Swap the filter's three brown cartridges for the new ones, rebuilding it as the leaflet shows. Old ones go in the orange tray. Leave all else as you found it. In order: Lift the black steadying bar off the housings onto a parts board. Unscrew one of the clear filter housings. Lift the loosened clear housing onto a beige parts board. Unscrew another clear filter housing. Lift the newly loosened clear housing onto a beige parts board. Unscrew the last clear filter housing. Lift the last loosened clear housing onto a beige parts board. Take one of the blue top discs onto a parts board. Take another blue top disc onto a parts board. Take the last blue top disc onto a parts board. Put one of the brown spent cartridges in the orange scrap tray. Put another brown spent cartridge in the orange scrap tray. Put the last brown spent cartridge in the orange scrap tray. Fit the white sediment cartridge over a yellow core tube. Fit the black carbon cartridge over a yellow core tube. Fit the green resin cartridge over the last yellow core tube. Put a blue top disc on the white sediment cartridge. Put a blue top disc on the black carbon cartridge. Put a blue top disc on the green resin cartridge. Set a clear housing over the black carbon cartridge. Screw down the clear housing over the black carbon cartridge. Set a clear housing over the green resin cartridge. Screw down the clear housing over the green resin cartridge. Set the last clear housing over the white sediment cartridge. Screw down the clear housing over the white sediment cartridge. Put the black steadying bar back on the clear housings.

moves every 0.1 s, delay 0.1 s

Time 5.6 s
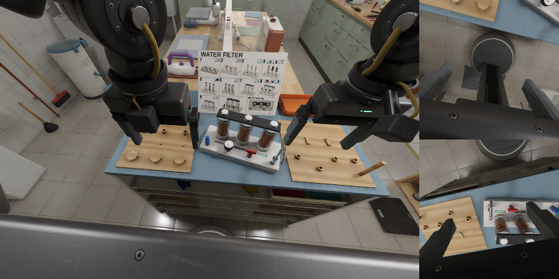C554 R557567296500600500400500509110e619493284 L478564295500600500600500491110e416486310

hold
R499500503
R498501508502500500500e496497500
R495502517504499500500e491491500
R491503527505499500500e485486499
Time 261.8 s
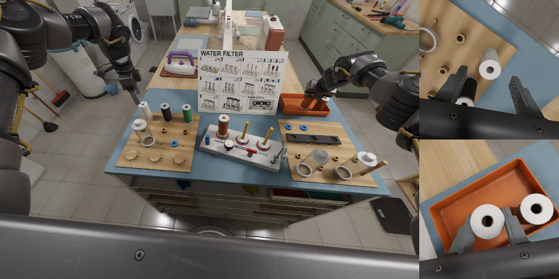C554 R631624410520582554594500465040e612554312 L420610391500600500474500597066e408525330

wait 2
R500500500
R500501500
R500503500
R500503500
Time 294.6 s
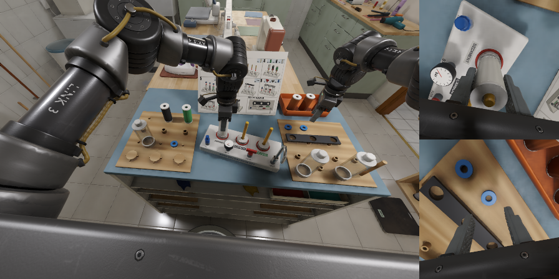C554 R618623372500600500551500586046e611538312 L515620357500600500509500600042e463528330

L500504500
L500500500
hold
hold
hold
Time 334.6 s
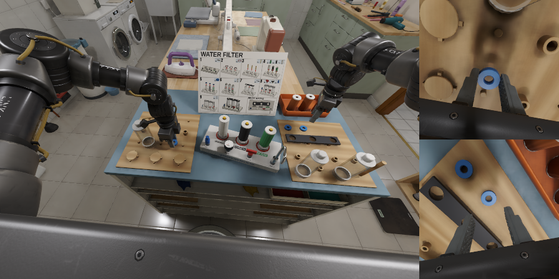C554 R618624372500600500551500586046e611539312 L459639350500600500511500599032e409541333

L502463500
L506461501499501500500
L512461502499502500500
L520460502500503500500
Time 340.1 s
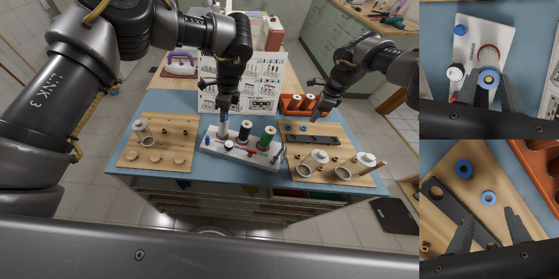C554 R618624372500600500551500586046e611539312 L515608357500600500534500594032e463520328

L500500500500500500515
hold
hold
hold
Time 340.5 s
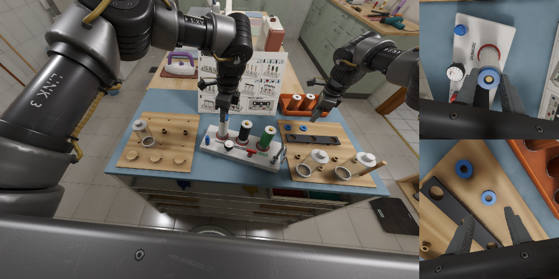C554 R618624372500600500551500586046e611539312 L515608357500600500534500594040e463520328

hold
hold
L499497500
L499493500
L499487499500499500504
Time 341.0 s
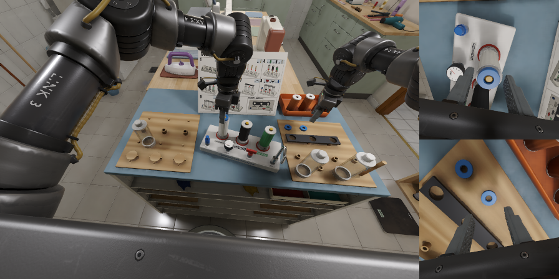C554 R618624372500600500551500586046e611539312 L515608357500600500534500594047e463520328

L497483499500497500500
L492482499500490500500
L486483499500482500503
L478487498500473500500e477488501
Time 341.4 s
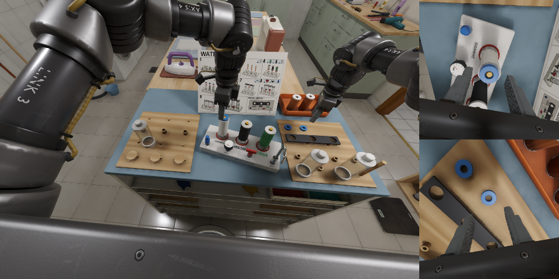C554 R618624372500600500551500586046e611539312 L513601357500600500526500597054e461516327

L472491498500466500504e471490502
L468493498500461500500e468489502
L467494497499459500503e466492502
L466495497500458500500e466493501
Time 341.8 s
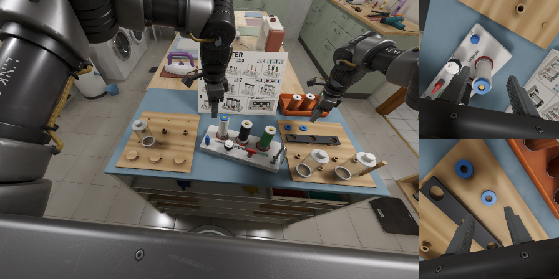C554 R618624372500600500551500586046e611539312 L502598356500600500479500598061e450512328

L467496497500458500503e468493499
L467495498500457500500e467494499
L467494498499458500503e468495498
L467495497499458500500e469497497
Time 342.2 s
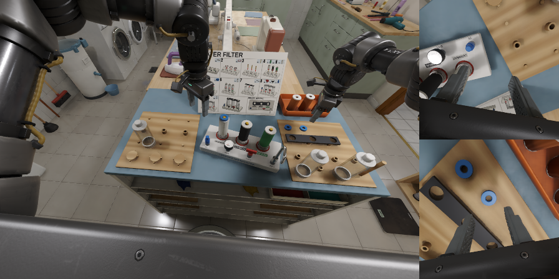C554 R618624372500600500551500586046e611539312 L488596356500600500428500570067e437510328

L467496497500458500500e471492494
L468497498500458500500e471493494
L469497498500459500503
L468499498500458500500e472501495
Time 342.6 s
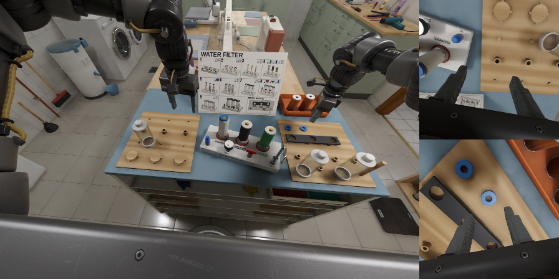C554 R618624372500600500551500586046e611539312 L476595355501600500402501519070e424507327

L469500498500458500500e475497492
L470501498499458500500e476498493
L471501497499458500504
L471502497500458501500
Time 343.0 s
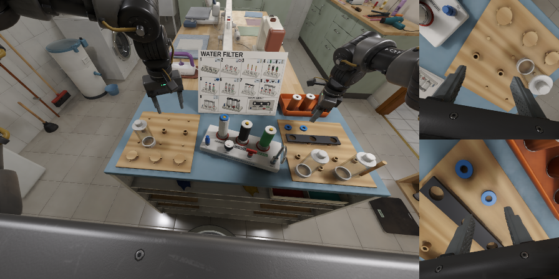C554 R618624372500600500551500586046e611539312 L464594354501600500407501462074e413507324

L471503498500458501500e476504493
L471502498500458500500e477502492
L471502498500458500503e476503492
L472502498500458500500e479499490
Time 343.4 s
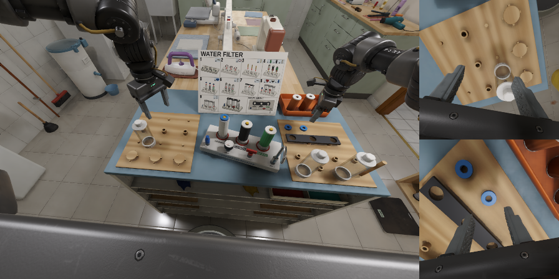C554 R618624372500600500551500586046e611539312 L452595353500600500444500417077e403509322

L472502498500458500500e481498489
L471503498500458500500e479502490
L470506498499459500500e477508492
L471509499499463500500e478511493
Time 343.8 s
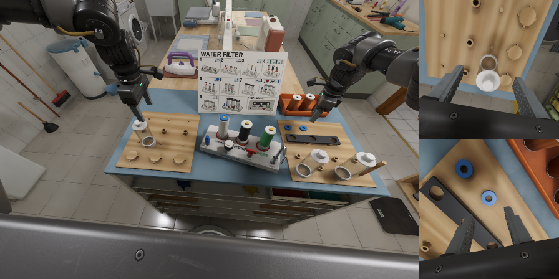C554 R618624372500600500551500586046e611539312 L440597353500600500498500400077e394509318

L475511500500468500500e482511494
L482510500500476500500
L489508499500484500500
L495504499500492500500
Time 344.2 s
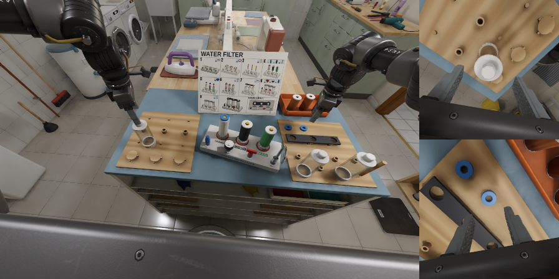C554 R618623372500600500551500586046e612539312 L432601353500600500537500407077e387513315

hold
hold
R500502500
R500505500
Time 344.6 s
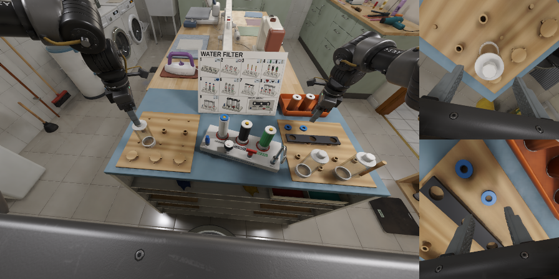C554 R618624372500600500551500586046e611539312 L431601353500600500542500409077e385514315

R500509500
R500512500
R500516500
R499519500500500500503
